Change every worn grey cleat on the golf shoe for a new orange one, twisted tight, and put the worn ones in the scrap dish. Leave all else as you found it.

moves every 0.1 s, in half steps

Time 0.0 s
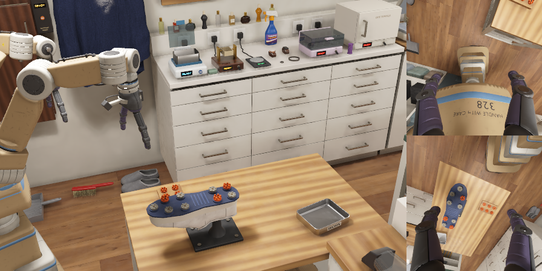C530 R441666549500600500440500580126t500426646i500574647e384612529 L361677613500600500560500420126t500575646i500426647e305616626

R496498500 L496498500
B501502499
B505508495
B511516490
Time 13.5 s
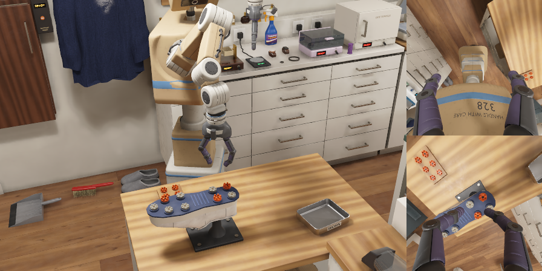C530 R500701556500600501594500466038t500472646i500527647e502602609 L545652709500600500486500401126t500575646i500426647e511587764

R471526479498526501500
R479518486498518499500
R487508494498510499500
hold
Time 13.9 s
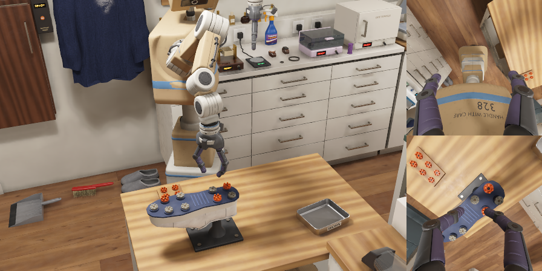C530 R495706552500600500588500452038t500472646i500527647e499605605 L545652709500600500486500401126t500575646i500426647e511587764

R497496503500500500500
R499496502
hold
R497498503
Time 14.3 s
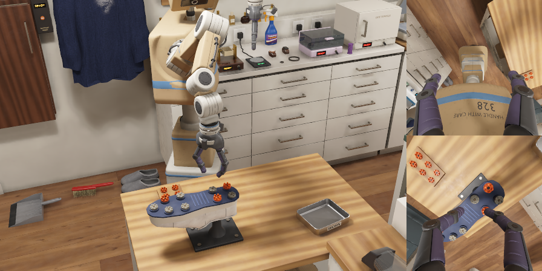C530 R495706552500600500588500452038t500472646i500527647e499605605 L545652709500600500486500401126t500575646i500426647e511587764

R497504503
R499512504
R499520504
R499526504
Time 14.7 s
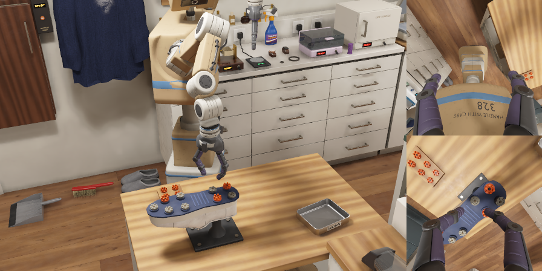C530 R495709552500600500588500452038t500472646i500527647e500607604 L545652709500600500486500401126t500575646i500426647e511587764

R501530504
R499530504
R499522504
R499514504
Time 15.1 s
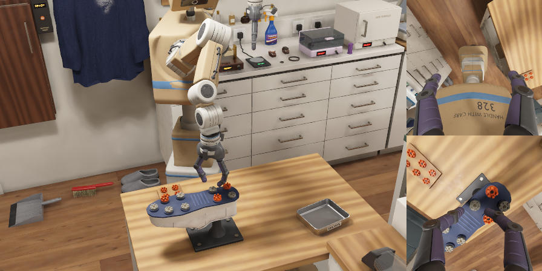C530 R496716553500600500588500452038t500472646i500527647e501611601 L545652709500600500486500401126t500575646i500426647e511587764

R497506503
hold
hold
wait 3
R499492504
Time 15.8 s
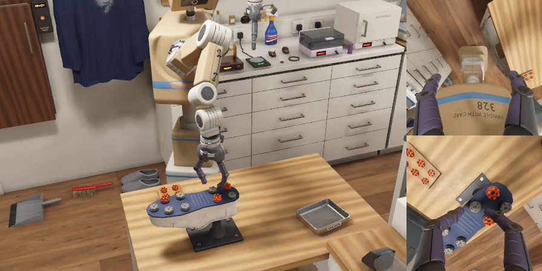C530 R495717553500600500588500452038t500472646i500527647e501612601 L545652709500600500486500401126t500575646i500426647e511587764

R498492506
hold
hold
hold
R498500501
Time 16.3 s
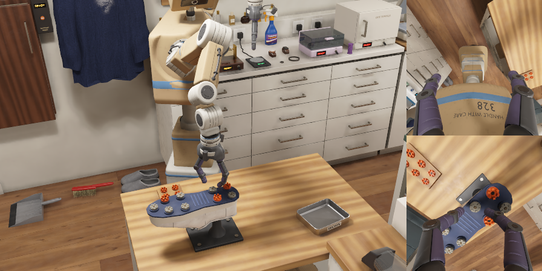C530 R495716553500600500588500452038t500472646i500527647e501611601 L545652709500600500486500401126t500575646i500426647e511587764

R498506501
R499508502
R499508502
R499508502
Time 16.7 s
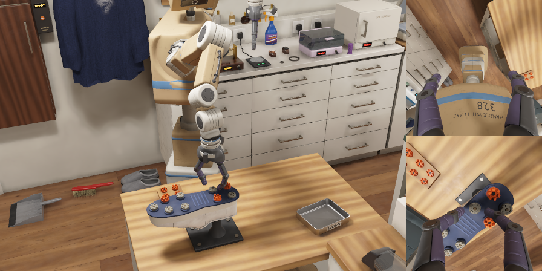C530 R496719553500600500588500452038t500472646i500527647e501613600 L545652709500600500486500401126t500575646i500426647e511587764

R498508501
R498506501
R499506504
R499506504
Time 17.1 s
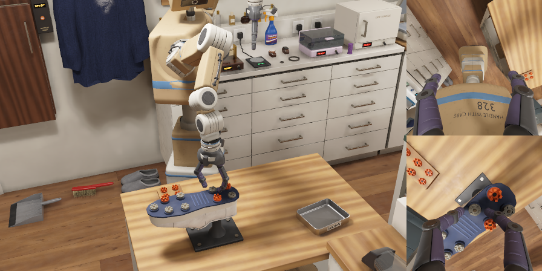C530 R496721553500600500588500452038t500472646i500527647e501614599 L545652709500600500486500401126t500575646i500426647e511587764

hold
hold
hold
R499498502t500505500i500495500
hold
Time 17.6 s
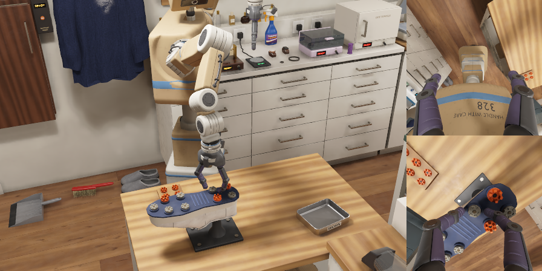C530 R496722553500600500588500452033t500475646i500525647e501615599 L545652709500600500486500401126t500575646i500426647e511587764

Rt500505500i500495500
Rt500505500i500495500
Rt500505500i500495500
Rt500505500i500495500
Rt500501499i500499499
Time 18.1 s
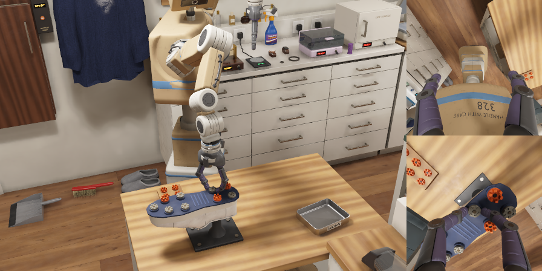C530 R496722553500600500588500452021t500481646i500519646e501615599 L545652709500600500486500401126t500575646i500426647e511587764

Rt500509496i500487495
Rt500517493i500476489
Rt500522490i500469485
R499496504500498500500t500524488i500466482
R499496504500490500500t500529484i500462477
R499496504500482500500i500461476
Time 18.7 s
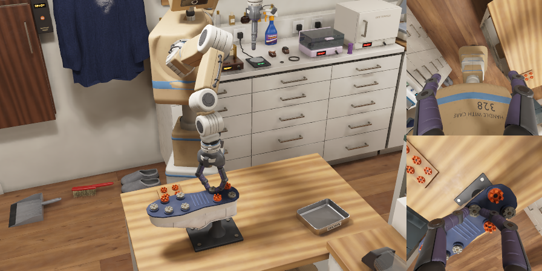C530 R496722553500600499590500456017t500483645i500517645e502615599 L545652709500600500486501401126t500575646i500426647e511587764

R499496504500478500500t500529484i500460475
R499496504500476500500
R501498504502474501500
R501498504502474501500t500527486i500458474
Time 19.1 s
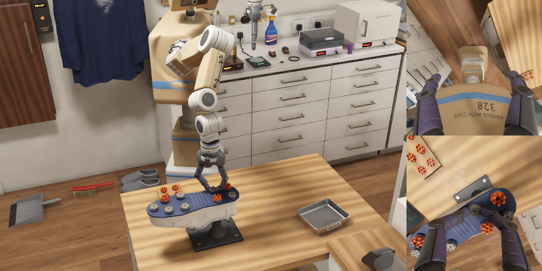C530 R496722552500600499596500472016t500484644i500517646e503615599 L545652709500600500486500401126t500575646i500426647e511587764

R501498504500474500500
R501498504500474500500
R501498504502474501500
R501498504502476501500
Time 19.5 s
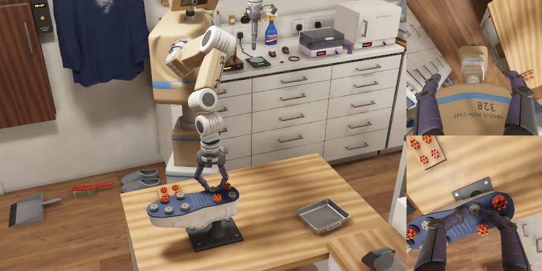C530 R496721552500600499599500489016t500484644i500517646e504616599 L545652709500600500486500401126t500575646i500426647e511587764

R500498506500484500500
hold
hold
R500498506502484501500
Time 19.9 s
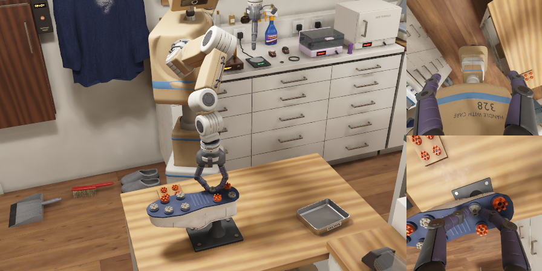C530 R496721552500600499600500494016t500484644i500517646e505616600 L545652709500600500486500401126t500575646i500426647e511587764

R501498504502470501500
R500500506502464501500
R500500508502462501500
R500500508502462501500
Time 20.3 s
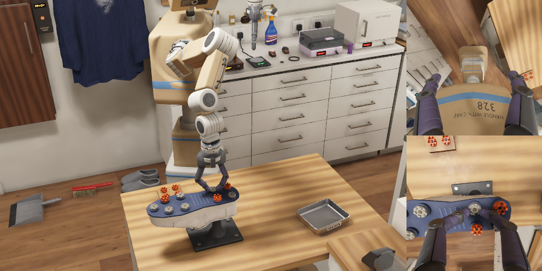C530 R497721552500600499598500520016t500484644i500517646e506618600 L545652708500600501486501401126t500575646i500426647e511587765

R499500510502462501500
R496500513502464501500
R496500513502466501500
R494500515503478503500
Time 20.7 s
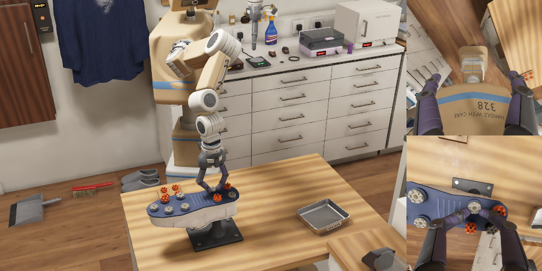C530 R498721551501600498590500543014t500485644i500516646e507619600 L545652708500600501486501401126t500575646i500426647e511587765

hold
R491500516504498501500
hold
R497496503500500500500
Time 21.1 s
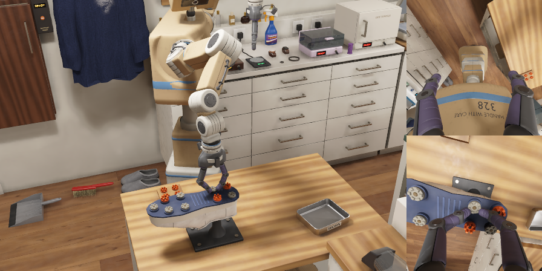C530 R498721551501600498590500544014t500485644i500516646e508619600 L545652708500600501486501401126t500575646i500426647e511586765

hold
hold
R493502510t500523487i500463475
hold
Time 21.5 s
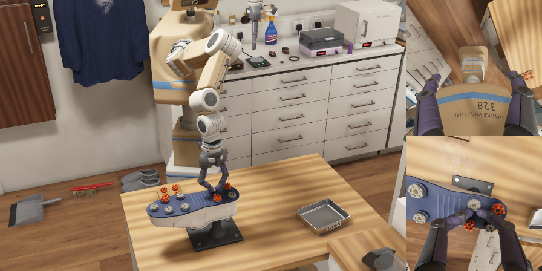C530 R499721550501600497590501544005t500490643i500512645e508619600 L545652709500600500486500401126t500575646i500426647e511587765

Rt500522488i500465477
Rt500512494i500477487
Rt500496501i500498498
Rt500486504i500512502
Rt500484504i500514502
Rt500484504i500515503
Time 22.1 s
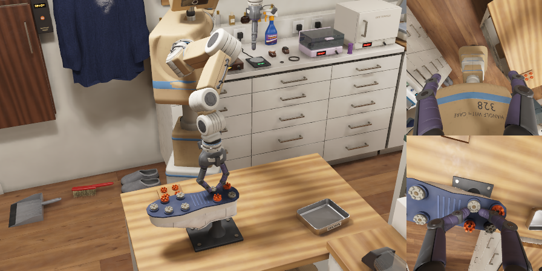C530 R498721552501600498590500544023t500479645i500519646e508619600 L545652709500600500486500401126t500575646i500426647e511587765

Rt500493501i500507501
Rt500499500 L499498502
Rt500503500i500504501
hold
